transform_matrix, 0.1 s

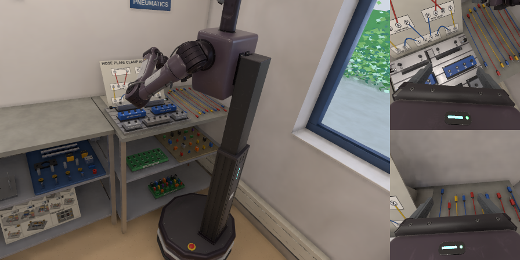R 610 -428 973, 77 -28 -57, -34 -94 0, 110. L 463 -73 1054, 37 -44 -82, -76 -65 0, 110. Base. Camera -458 1032 1612, 43 -75 -51, -82 -56 14
right matrix: 0.541 -0.338 0.770 0.610 -0.193 -0.941 -0.278 -0.428 0.819 0.002 -0.575 0.973; gripper: 0.110
left matrix: 0.533 -0.761 0.370 0.463 -0.623 -0.649 -0.437 -0.073 0.573 0.002 -0.820 1.054; gripper: 0.110
base: 0.000 0.000 0.000

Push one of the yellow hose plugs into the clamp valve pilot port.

right matrix: 0.542 -0.338 0.770 0.610 -0.193 -0.941 -0.278 -0.428 0.818 0.002 -0.575 0.951
left matrix: 0.533 -0.761 0.370 0.463 -0.622 -0.649 -0.438 -0.073 0.574 0.003 -0.819 1.033
